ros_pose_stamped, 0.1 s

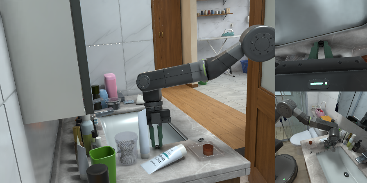R 239 -667 16, 21 15 -97, -57 82 0, 15. Camera 985 -260 440, -82 -52 -26, -52 85 -8
pose: {position: {x: 0.2391, y: -0.6665, z: 0.0158}, orientation: {x: -0.296, y: 0.946, z: 0.041, w: 0.124}}
gripper: {position: 0.0148}

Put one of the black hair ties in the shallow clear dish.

pose: {position: {x: 0.2392, y: -0.6661, z: 0.0200}, orientation: {x: -0.296, y: 0.946, z: 0.040, w: 0.124}}
gripper: {position: 0.0000}
